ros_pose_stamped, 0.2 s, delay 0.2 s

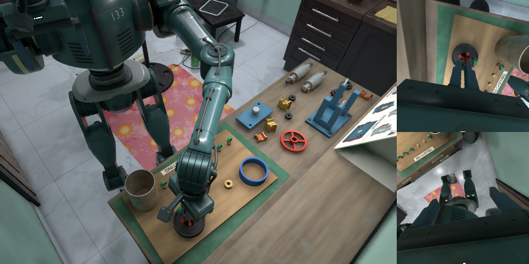R 246 -109 420, 0 0 -100, 0 -100 0, 110. L 606 46 142, 1 -10 -99, -97 -22 1, 8. Base. Camera 842 -41 808, -54 26 -80, 43 90 1
right_pose: {position: {x: 0.2456, y: -0.1089, z: 0.4198}, orientation: {x: 1.000, y: 0.000, z: 0.000, w: 0.000}}
right_gripper: {position: 0.1100}
left_pose: {position: {x: 0.6063, y: 0.0457, z: 0.1418}, orientation: {x: 0.781, y: -0.622, z: 0.037, w: 0.037}}
left_gripper: {position: 0.0081}
base: {forward: 0.0000, left: 0.0000, turn_left: 0.000}

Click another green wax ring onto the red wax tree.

right_pose: {position: {x: 0.2455, y: -0.1087, z: 0.4199}, orientation: {x: 1.000, y: 0.000, z: 0.000, w: 0.000}}
left_pose: {position: {x: 0.6126, y: 0.0432, z: 0.1157}, orientation: {x: 0.781, y: -0.622, z: 0.040, w: 0.034}}
left_gripper: {position: 0.0071}
base: {forward: -0.0002, left: 0.0002, turn_left: 0.000}
